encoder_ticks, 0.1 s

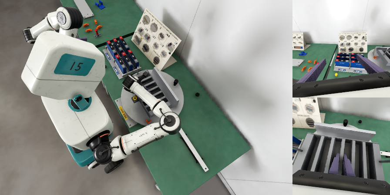R joints 108 17 -100 117 -105 87 107, 449 -32 158, 50 -5 -87, -10 -99 0, 16. L joints 146 3 71 140 83 107 -136, 267 475 339, 90 5 -43, 9 -99 8, 128. Torso joints 321. Base. Camera 106 -384 1096, 30 31 -90, 81 -59 6
3279,2246,916,3382,849,3033,3264,16,3707,2087,2859,3642,2991,3265,497,128,321,0,0,2048

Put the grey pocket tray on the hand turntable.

3251,2235,869,3392,799,3003,3296,0,3708,2088,2859,3643,2990,3266,495,128,321,0,0,2048
